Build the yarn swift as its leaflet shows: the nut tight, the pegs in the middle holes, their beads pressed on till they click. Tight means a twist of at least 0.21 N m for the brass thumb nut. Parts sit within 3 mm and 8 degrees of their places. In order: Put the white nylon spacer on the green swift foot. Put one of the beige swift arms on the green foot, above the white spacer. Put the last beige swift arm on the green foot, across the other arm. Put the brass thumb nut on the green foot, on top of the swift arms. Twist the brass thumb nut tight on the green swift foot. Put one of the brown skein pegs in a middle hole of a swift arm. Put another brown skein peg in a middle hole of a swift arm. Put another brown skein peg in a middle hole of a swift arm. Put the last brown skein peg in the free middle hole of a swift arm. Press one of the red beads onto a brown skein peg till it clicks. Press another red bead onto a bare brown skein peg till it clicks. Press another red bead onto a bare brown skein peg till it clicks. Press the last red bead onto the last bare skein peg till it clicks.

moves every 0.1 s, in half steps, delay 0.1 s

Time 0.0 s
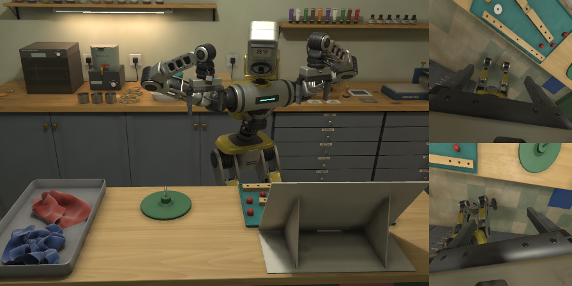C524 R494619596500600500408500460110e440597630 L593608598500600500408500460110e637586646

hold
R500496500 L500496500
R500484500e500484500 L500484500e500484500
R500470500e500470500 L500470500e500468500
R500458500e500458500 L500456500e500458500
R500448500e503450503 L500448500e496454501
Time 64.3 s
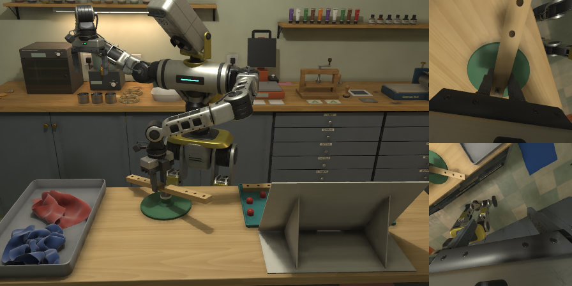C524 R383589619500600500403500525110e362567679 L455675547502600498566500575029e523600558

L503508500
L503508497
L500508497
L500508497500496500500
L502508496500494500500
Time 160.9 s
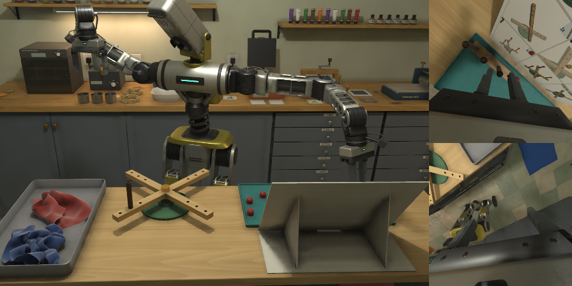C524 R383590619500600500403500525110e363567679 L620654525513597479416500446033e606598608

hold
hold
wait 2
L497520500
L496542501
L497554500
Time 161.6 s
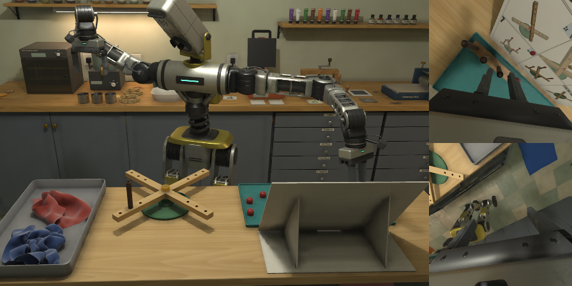C524 R383590619500600500403500525110e363567679 L620657525514597479416500446033e606598608

L500550500
L500548500
L499546501
L500542500
L500534500
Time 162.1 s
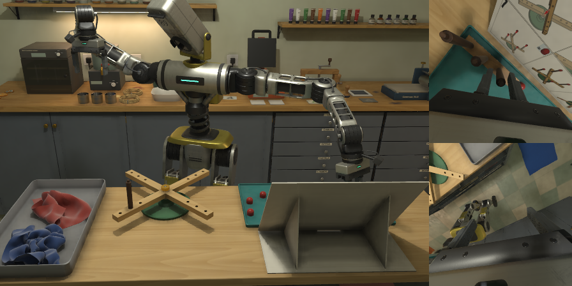C524 R383590619500600500403500525110e363567679 L620670525514597479416500446033e606599607

L500518500
L500506500
hold
hold
L500500500501500501467
hold
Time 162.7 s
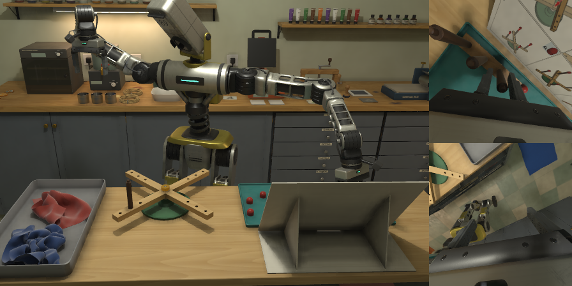C524 R383590619500600500403500525110e363567679 L620673525513597479416500446033e605600605

L500500500500500500500
L500500500
hold
hold
L500472500
L496444501
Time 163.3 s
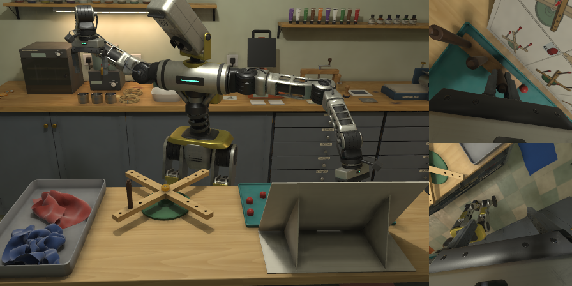C524 R383590619500600500403500525110e363567679 L620673525513597479416500446015e605600605

L479434498
L456444497
L427460492
L404472492
L393480492
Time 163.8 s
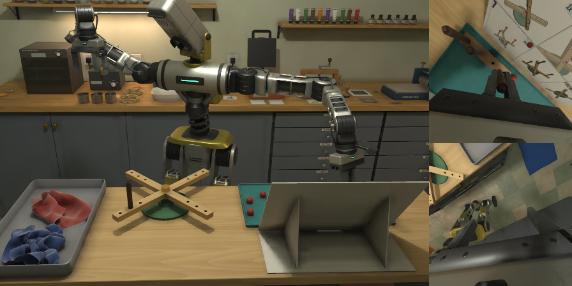C524 R383590619500600500403500525110e363567679 L608659524514597479416500446015e606598607

L391486493
L391488493
L391490493
L390492492
L390494492
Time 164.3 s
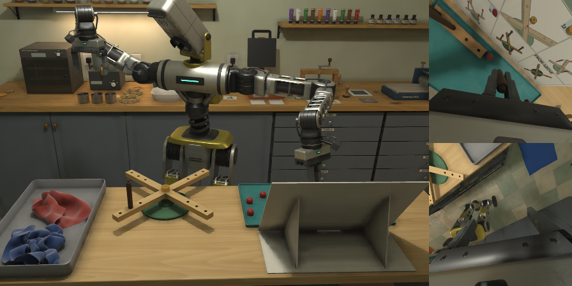C524 R383590619500600500403500525110e363567679 L582655522514597479416500446015e603599600

L390496492e469504444
L390498492e463500441
L391498493
L391498493
L390498492
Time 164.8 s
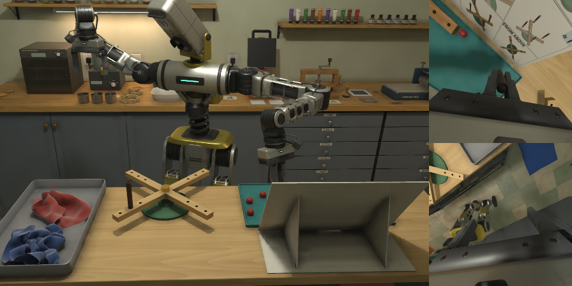C524 R383590619500600500403500525110e363567679 L553654520514597479416500446015e594601585

L391498490
L393498492
L391498493
L391500493
L390500492
